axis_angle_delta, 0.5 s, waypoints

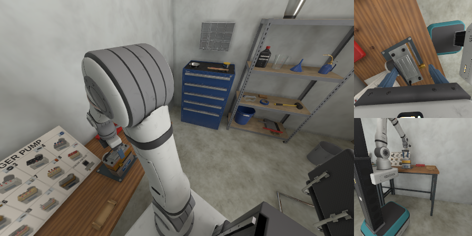R 440 4 978, 3 1 -100, -100 3 -3, 83. Base. Head -51 40. Camera -19 87 1496, 48 -59 -65, -77 -63 0

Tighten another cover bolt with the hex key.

position: -2.2 -0.1 -0.2; rotation: -0.07 0.16 -0.98 8.5; gripper: 8.0
base: 0.0 0.0 0.0
